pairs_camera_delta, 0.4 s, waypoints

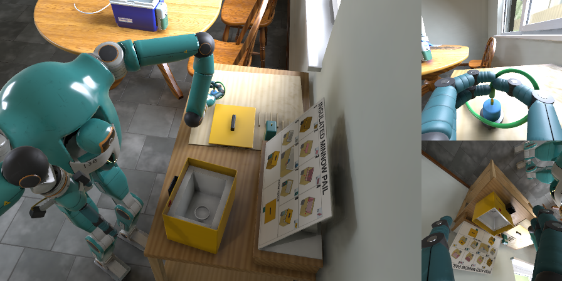R -261 154 805, 25 46 85, -60 -61 51, 126, tips 0 -75 146, 12 74 147, -12 74 147. L 16 -252 1558, 37 -70 61, 93 31 -21, 0, tips 0 10 130, 12 -3 130, -12 -8 130. Base. Camera 1942, 0 -64 -77

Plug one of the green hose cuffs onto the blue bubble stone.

R: position x=+0 y=+0 z=+0 | L: position x=+0 y=+3 z=+3 rotation rx=-0.1 ry=+0.0 rz=+0.0 thumb thumb_x=+0 thumb_y=-10 thumb_z=-7 index index_x=+0 index_y=+8 index_z=-5 middle middle_x=+0 middle_y=+9 middle_z=-5 | base forward=+0 left=+0 turn_left=+0.0
